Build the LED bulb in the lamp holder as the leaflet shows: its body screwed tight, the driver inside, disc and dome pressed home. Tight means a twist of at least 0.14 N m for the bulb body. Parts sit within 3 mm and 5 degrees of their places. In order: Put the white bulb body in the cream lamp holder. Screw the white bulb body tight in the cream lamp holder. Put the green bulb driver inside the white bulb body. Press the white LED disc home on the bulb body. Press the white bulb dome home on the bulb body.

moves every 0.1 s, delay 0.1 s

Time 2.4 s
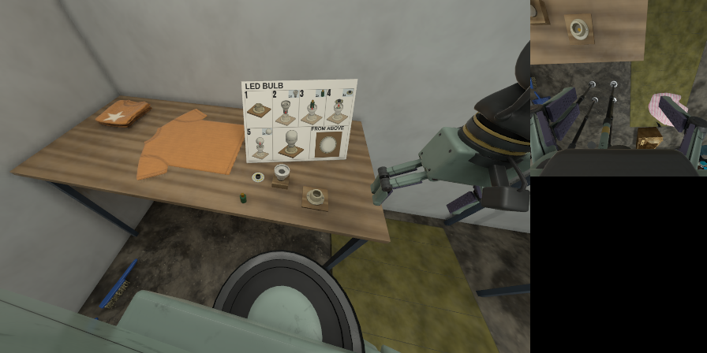C551 R568574295500600500597500477120e578546211

hold
R496502505500499500497
R489506512500498500492
R478512523500496500500
R469517533500495500487e510491533
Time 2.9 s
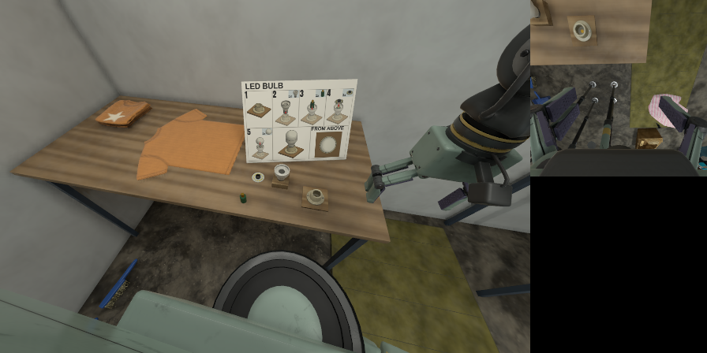C551 R564577299500600500598500479119e580546216

R464519540500494500500e510487542
R463519541500493500486e509487546
R464519540501493500500e507491548
R464520539501493500494e511504554
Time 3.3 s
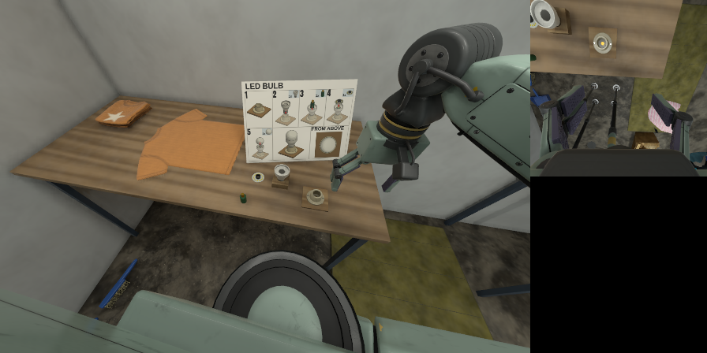C551 R549584316500600499599499488101e583540234

R464521538501494501500e511512558
R462521539501493501492
R463520538501493500500
R462521539501493500493e497510560
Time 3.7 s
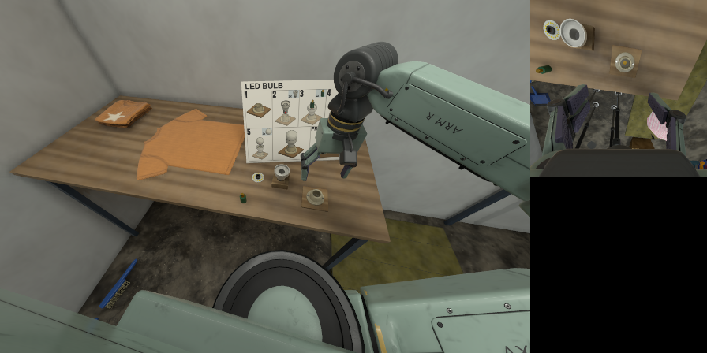C551 R534593331500600499600500498090e585543258

R464522539501494500500e495518561
R465522538501494501495
R469521534501494501500
R473521530501495500500
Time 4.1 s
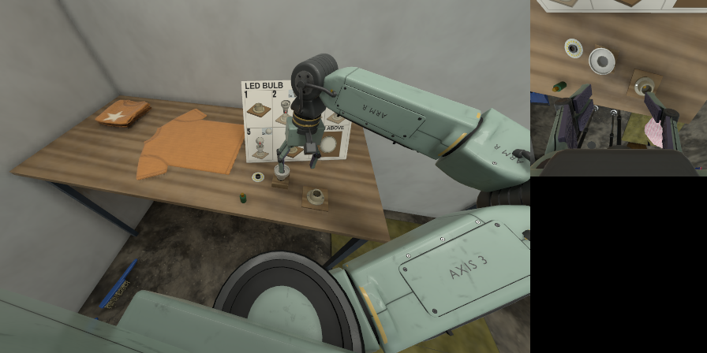C551 R519602347500600499600500507082e582548282

R483520522501496500500
R490516513
R497509506
hold
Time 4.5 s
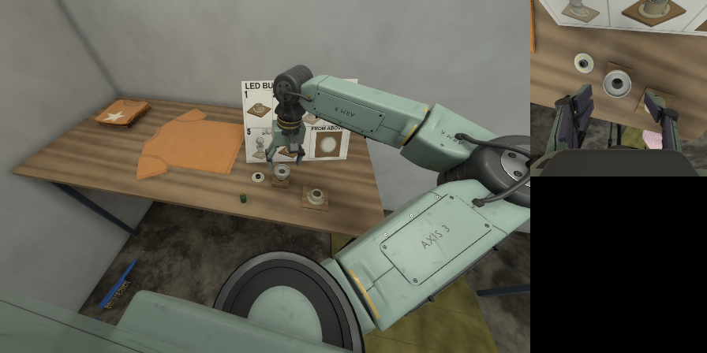C551 R514608353500600500599500510082e579550290

R500501501
hold
R500500500500499500503
R500503501
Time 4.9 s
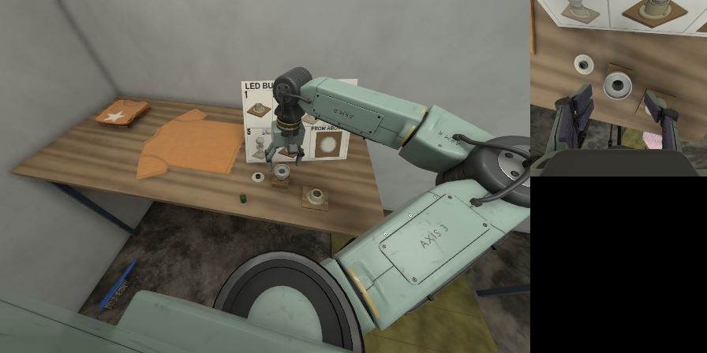C551 R514609353500600500599500511082e579551290

R500508503500500500491
R499516504
R499522505500500500483
R499521504
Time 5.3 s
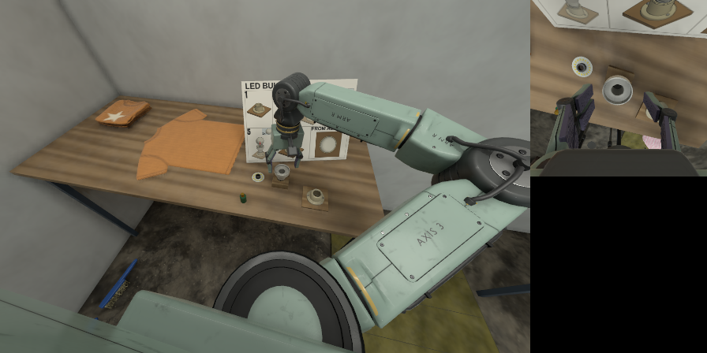C551 R514614354500600500599500511072e579553292

R499515502
R500508500
hold
hold
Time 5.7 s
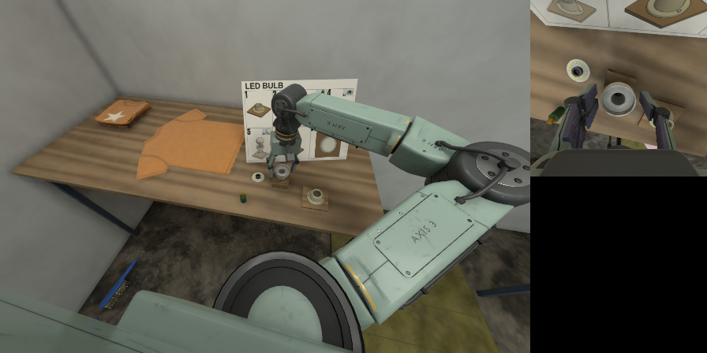C551 R514619355500600500599500511068e579556292

R500500500500500500460
R500500500500500500460
R500500500500500500460
R500500500500500500460
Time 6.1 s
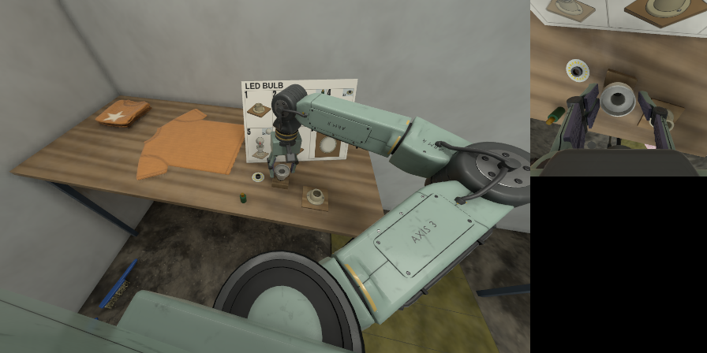C551 R514619355500600500599500511056e579556292

R500500500500500500460
R500500500500500500490
R500500500500500500490
R500500500500500500490
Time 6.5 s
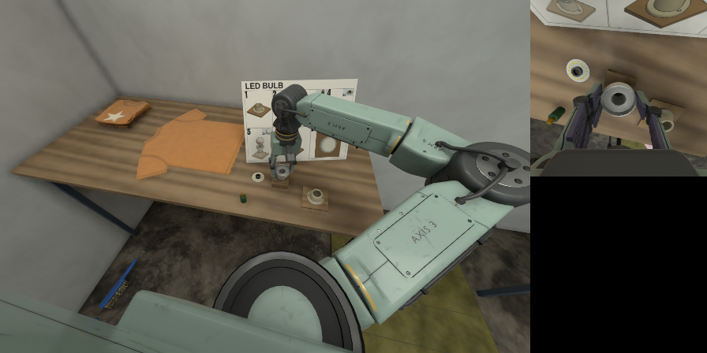C551 R514619355500600500599500511052e579556292

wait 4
R500493500
R500486499
R501476499
R504472498
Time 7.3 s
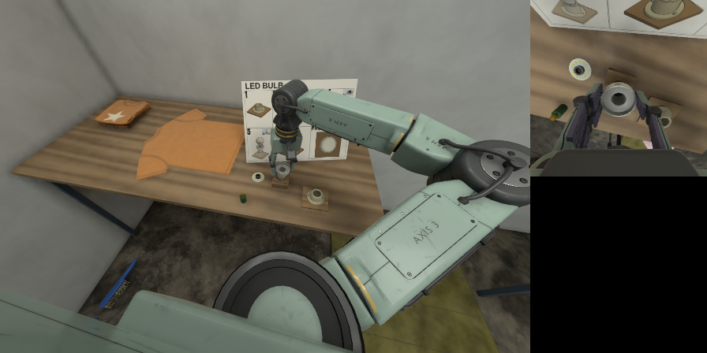C551 R514613355500600500599500511052e579553292

R513475493500498500500
R523483485500496500500
R534491479500494500500
R540497475499493500500
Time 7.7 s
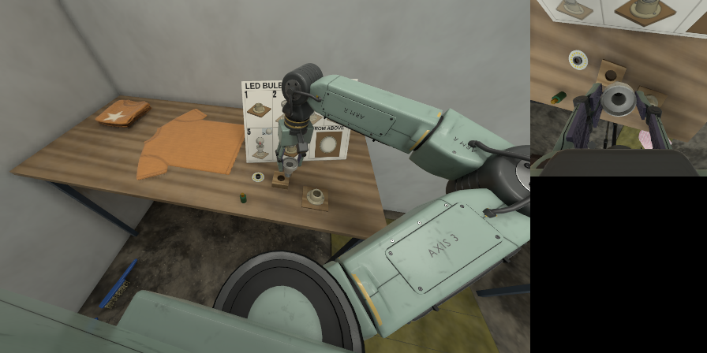C551 R523606349500600501599500516052e583552282

R543501474499493500500
R540502476500493500500e514509457
R534505479500494500500e510508463
R526507485499495499500
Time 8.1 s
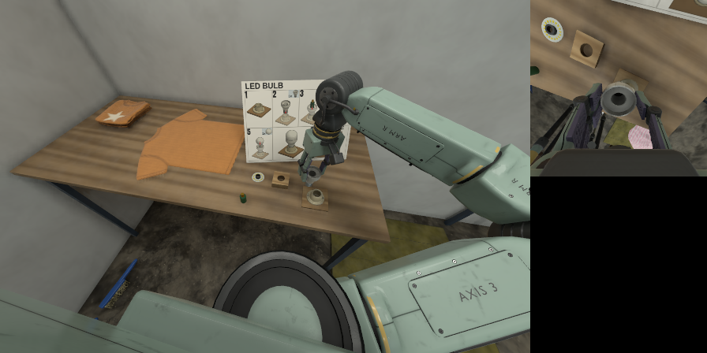C551 R539606340499600501597501525052e589556264

R517510491499496499500
R508509496
hold
R500502500
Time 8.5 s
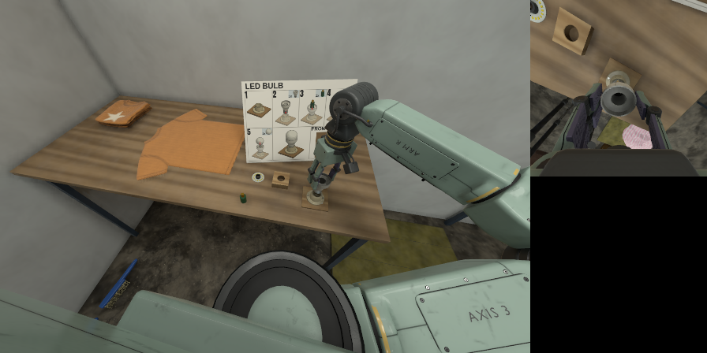C551 R543610337500600500596500529052e590559260

hold
hold
R499501499
R499503498
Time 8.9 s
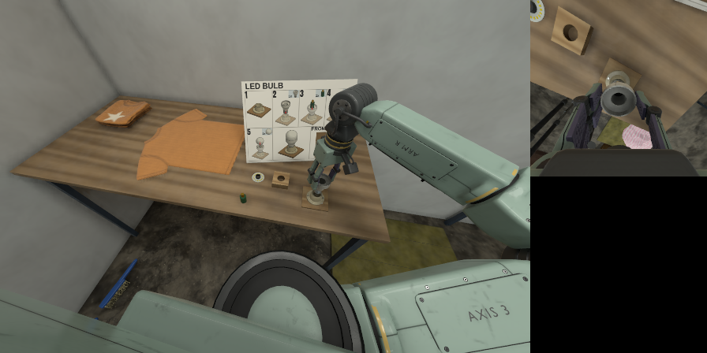C551 R543610337500600500596500529052e590559260

R500506499
R500508500
R500509500
R500509499500501500500
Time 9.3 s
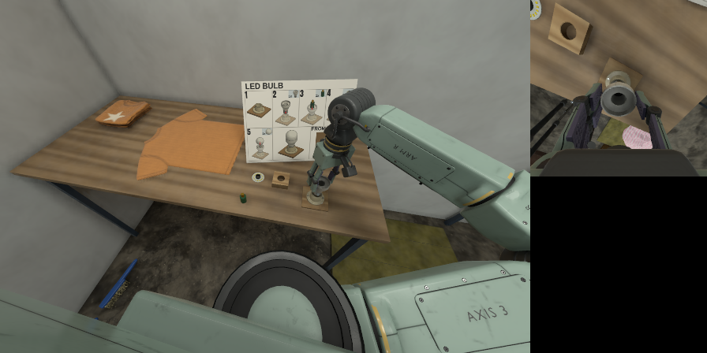C551 R543613337500600500596500529052e591560260

R501507498500508500500
R501505498500518500500
R501503499500533500500
R501503499500547500500
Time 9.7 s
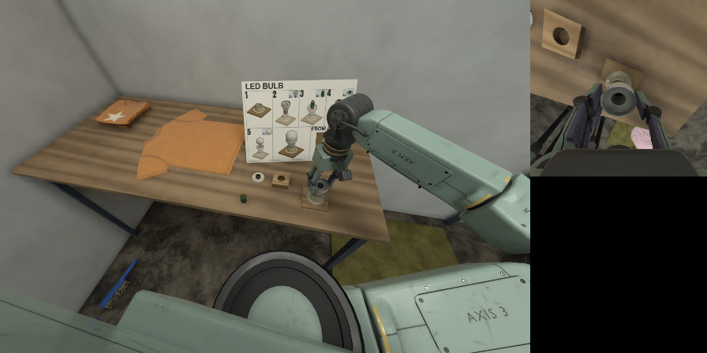C551 R543615336500600500600500504052e591559259

R500503499500554500500
R500503499500557500500
R499502499500557500500e495480496
R499502499500557500500
